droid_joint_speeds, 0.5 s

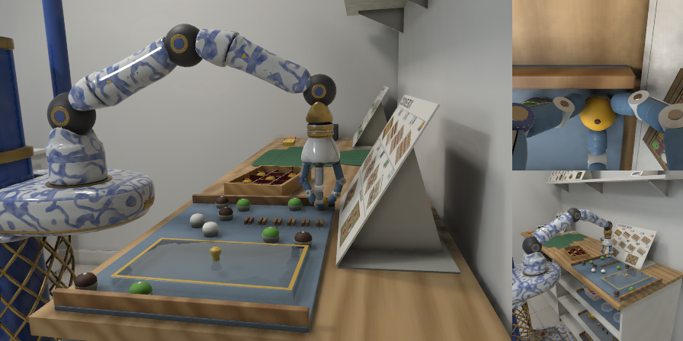R joints -2 57 -2 59 2 63 32, 669 15 32, 0 0 -100, 85 -52 0, 28, tips 0 -21 146, 19 11 146, -20 11 146. Torso joints 505. Base. Camera 729 -1019 307, -20 96 -19, 98 19 -4

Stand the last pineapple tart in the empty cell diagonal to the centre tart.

[-0.02, -0.11, 0.00, 0.01, 0.00, 0.10, 0.01, 0.91, 0.000, 0.000, 0.000, 0.000, 0.000, 0.000, 0.000, 0.000, 0.000, 0.000, 0.000, 0.000, 0.000]
